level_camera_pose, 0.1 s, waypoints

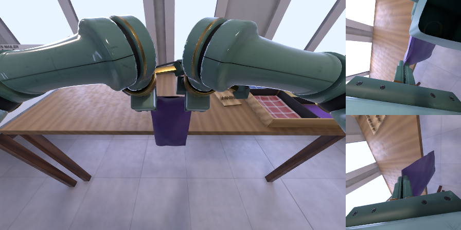R 49 200 304, -4 74 67, -3 67 -74, 2. L -61 199 303, 3 75 67, 4 66 -75, 2. Base. Head 0 42. Camera 449, 0 67 74, 100 0 0
R512550326496574567497567426002 L485550326503575567504566425002 B500500500 E500500

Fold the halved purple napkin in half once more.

R512560328496574567497567426000 L485560328503573568504568427000 E501500
